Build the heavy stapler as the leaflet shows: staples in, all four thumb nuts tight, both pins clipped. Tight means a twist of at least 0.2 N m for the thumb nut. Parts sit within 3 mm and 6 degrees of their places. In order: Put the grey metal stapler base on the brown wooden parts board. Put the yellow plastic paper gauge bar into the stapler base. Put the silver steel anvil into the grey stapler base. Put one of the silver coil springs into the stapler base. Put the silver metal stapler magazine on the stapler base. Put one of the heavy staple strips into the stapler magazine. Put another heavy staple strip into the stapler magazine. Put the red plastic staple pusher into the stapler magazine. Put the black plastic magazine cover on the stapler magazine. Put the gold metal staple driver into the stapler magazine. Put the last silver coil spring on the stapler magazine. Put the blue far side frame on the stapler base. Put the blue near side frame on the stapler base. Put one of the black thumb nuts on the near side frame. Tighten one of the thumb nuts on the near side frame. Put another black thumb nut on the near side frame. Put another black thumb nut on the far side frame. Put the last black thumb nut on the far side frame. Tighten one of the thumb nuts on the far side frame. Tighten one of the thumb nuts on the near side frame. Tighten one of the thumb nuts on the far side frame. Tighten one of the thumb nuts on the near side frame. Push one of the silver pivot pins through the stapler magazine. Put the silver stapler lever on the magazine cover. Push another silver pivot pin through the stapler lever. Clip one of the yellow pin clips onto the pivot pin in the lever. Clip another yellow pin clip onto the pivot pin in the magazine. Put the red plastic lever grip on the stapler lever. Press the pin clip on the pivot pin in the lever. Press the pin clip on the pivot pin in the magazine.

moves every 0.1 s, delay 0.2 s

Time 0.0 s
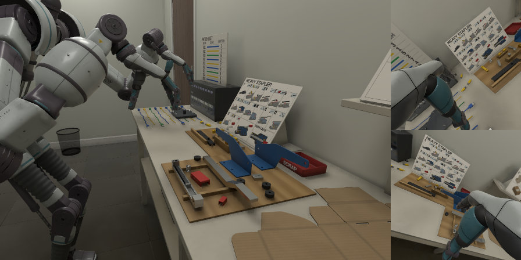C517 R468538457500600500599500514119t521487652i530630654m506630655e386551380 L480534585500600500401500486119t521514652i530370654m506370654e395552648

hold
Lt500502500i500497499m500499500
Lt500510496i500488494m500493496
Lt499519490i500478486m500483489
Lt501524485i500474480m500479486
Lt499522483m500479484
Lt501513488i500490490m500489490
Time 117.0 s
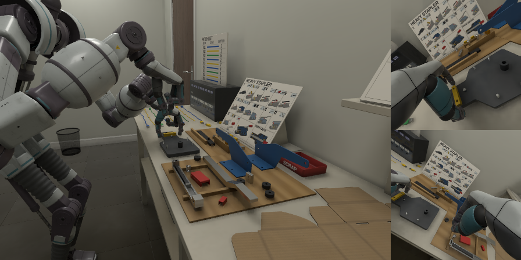C517 R481543456500600500594500535000t520549654i525565655m509554592e386543374 L474586527500600500407500464050t522490653i521393655m509446587e388583601

hold
hold
Lm500500501
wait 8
R503501498500498499500t501502499i499500500 L500497500
R506501496499495498500t501494500i498508501 L500494501
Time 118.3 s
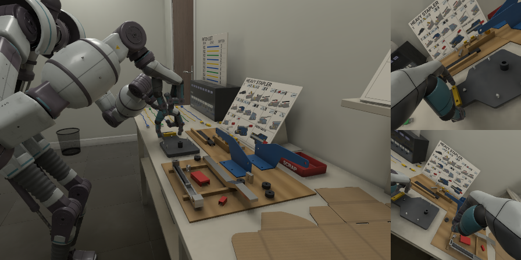C517 R481543456500600500594500535000t520549654i525565655m509554592e386543374 L474586527500600500407500464049t521490653i521395655m509446593e388582601

R511503493498491496500t501483500i497519501 L500487500e508496501
R515505490498487494500t502480500i498519499 L499482501
R518507487498485493500t501482499i498520498 L497479508
R518508486498484492500t500490499i499512498 L494481517
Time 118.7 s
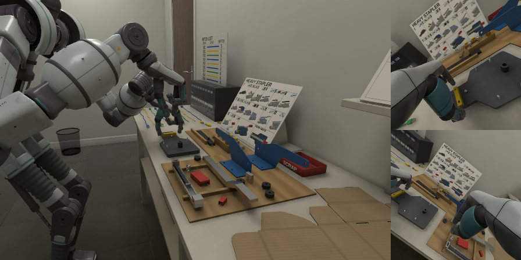C517 R484544454504600498590497544004t521540654i523575657m509554592e386542373 L474583527500600500407500464049t521490653i521395655m509446593e389582601

R518507487497484492500 L491485529
R518505488497484492500 L488489538e487497530
R518505488497484492500 L486491543
R518506487498483492500 L486491544
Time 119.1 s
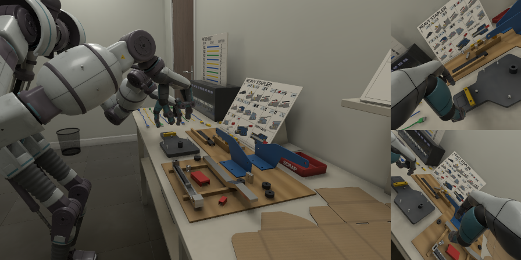C517 R492547448515599496577491563025t521526653i522590654m509554592e382540371 L471575535501600500407501465049t521490653i521395655m509446593e390580605

R518506486498483492500e499499499 L486491543e480494535
R518506485497484492500 L487492542
R518506485497484493500 L487492542
R519506485497484493500 L486492542
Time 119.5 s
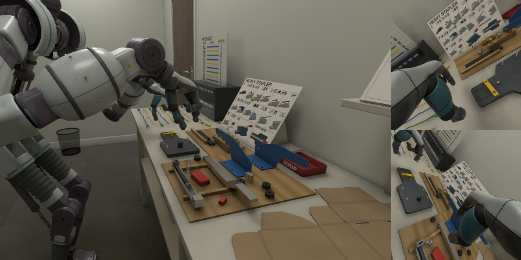C517 R499549443526596498558486580026t521526653i522590654m509554592e381539369 L466572553501600500406501465049t521490653i521395655m509446593e382579619

R519506486497484493500 L486492542e475488535
R518507486497484492500 L486491542
R518507486497483492500 L486490542
R518508486497483492500 L486491542
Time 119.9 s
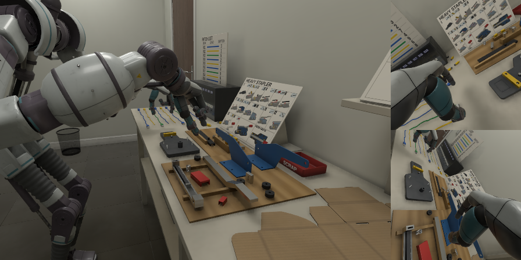C517 R507551437536593501537484592026t521526653i522590654m509554592e383538370 L461568570501600500406501465049t521490653i521395655m509446593e372575633

R519507485497484493500 L487491541
R519508485497484493500 L488491538
R519507485497484493500 L491493529e479485523
R519507485497484493500 L494496518
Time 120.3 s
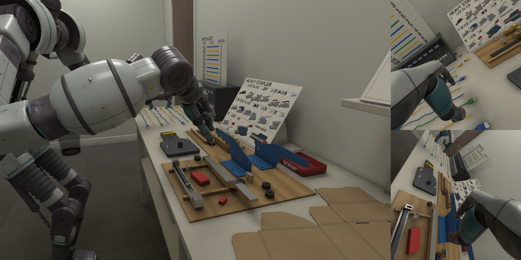C517 R515554431545589507513485598026t521526653i522590654m509554592e387539372 L455564587500600500406500465049t521490653i521395655m509446593e361569646

R519507484496484493500 L497499508
R519507484496484493500
R519506484497484493500
R519506485497484492500
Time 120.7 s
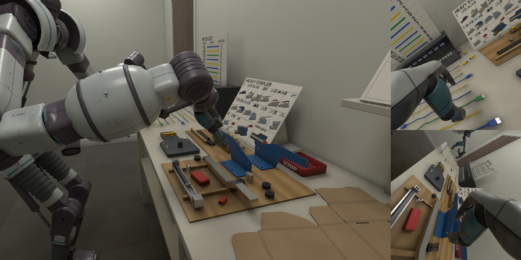C517 R523557425552584515488489599026t521526653i522590654m509554592e395540375 L453563594500600500407500465049t521490653i521395655m509446593e354565653

R519507485497484492500
R519508486496485493500
R518513490497488495500
R517519496498491496500
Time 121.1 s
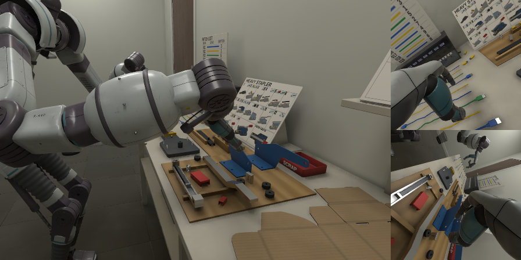C517 R531559419556579525465495593026t521526653i522590654m509554592e404539379 L453563594500600500407500464049t521490653i521395655m509446593e355565653

R515525501 L500500500
R513526504
R511527506
R510524505
